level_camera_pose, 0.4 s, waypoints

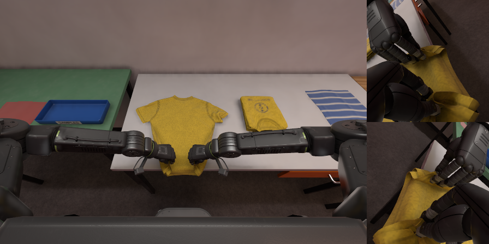R 51 597 213, 0 100 0, -98 0 19, 0, tips 14 38 105, 19 48 107, 4 43 106, -11 40 102, -24 42 92. L -65 597 215, 0 100 0, -99 0 -16, 0, tips 15 -37 105, 18 -49 106, 3 -44 106, -11 -40 102, -24 -42 92. Base. Head 0 54. Camera 1454, 0 81 58, 100 0 0
R513649303500600500402500519000t500500500i500500500m500500500r500500500l500500500 L484649304500600500401500484000t500500500i500500500m500500500r500500500l500500500 B500500500 E500500

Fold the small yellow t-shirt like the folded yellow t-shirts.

R513649303500600500402500519034t498478499i498513498m499519499r500519500l500518500 L484649304500600500401500484034t498521499i500488499m500482499r500482500l500481500
